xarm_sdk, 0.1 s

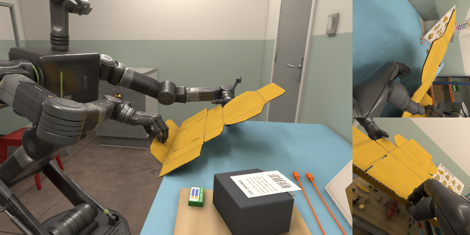R 452 56 21, 48 14 -87, 83 25 50, 0, tips 15 40 123, 21 52 125, 3 53 124, -12 51 121, -28 50 109. L 613 293 90, -32 -95 5, -80 30 52, 89, tips 15 5 125, 21 -99 125, 4 -99 126, -13 -99 122, -27 -98 105. Base. Camera 841 -693 356, -39 87 -29, 91 41 0
right.set_servo_cartesian([452.3, 55.9, 20.8, 150.1, 0.2, 106.7])
right.set_gripper_position(0)
right.move_thumb(14.9, 39.6, 123.4)
right.move_index(21.1, 52.2, 125.3)
right.move_middle(3.3, 52.7, 124.3)
right.move_ring(-11.9, 51.2, 121.5)
right.move_little(-28.1, 50.2, 109.4)
left.set_servo_cartesian([613.3, 293.2, 89.5, 84.0, -58.4, -13.4])
left.set_gripper_position(785)
left.move_thumb(14.9, 4.9, 124.8)
left.move_index(20.9, -99.0, 125.3)
left.move_middle(4.3, -98.6, 125.6)
left.move_ring(-12.7, -99.1, 121.7)
left.move_little(-27.3, -98.4, 105.4)
base.move(0.0, 0.0, 0.0)

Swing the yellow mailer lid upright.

right.set_servo_cartesian([456.4, 57.5, 24.1, 154.4, 0.1, 106.7])
right.set_gripper_position(3)
right.move_thumb(15.9, 48.6, 120.4)
right.move_index(21.1, 46.2, 123.3)
right.move_middle(3.3, 50.7, 123.3)
right.move_ring(-11.9, 49.2, 120.5)
right.move_little(-28.0, 50.1, 109.4)
left.set_servo_cartesian([626.3, 276.1, 90.9, 84.0, -58.4, -13.2])
left.set_gripper_position(783)
left.move_index(20.8, -99.0, 125.4)
left.move_middle(4.4, -98.4, 125.6)
left.move_ring(-12.6, -99.3, 121.7)
left.move_little(-27.4, -99.3, 105.0)
base.move(0.0, -0.1, 0.0)
